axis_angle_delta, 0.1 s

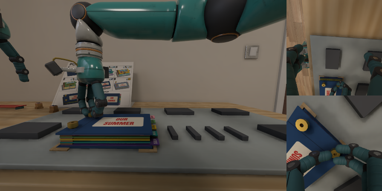R 447 139 37, 0 0 -100, 67 74 0, 3, tips 0 -12 129, 12 11 130, -12 5 129. L 415 360 145, 0 0 -100, 100 1 0, 124, tips 0 71 146, 12 -70 147, -12 -70 146. Base. Head 1 6. Camera 187 1 119, 99 2 -10, 2 -100 0

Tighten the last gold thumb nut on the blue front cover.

right position: 0.1 0.1 0.1; rotation: 0.00 -0.01 -1.00 26.5; gripper: 0.0; thumb: 0.0 1.2 -0.8; index: 0.0 -1.3 -0.7; middle: 0.0 -0.5 -0.2
left position: 0.0 0.0 0.0; gripper: 12.4; thumb: 0.0 0.0 0.0; index: 0.0 0.1 0.0; middle: 0.0 0.0 0.0
base: 0.0 0.0 0.0
head: 0.1 0.0
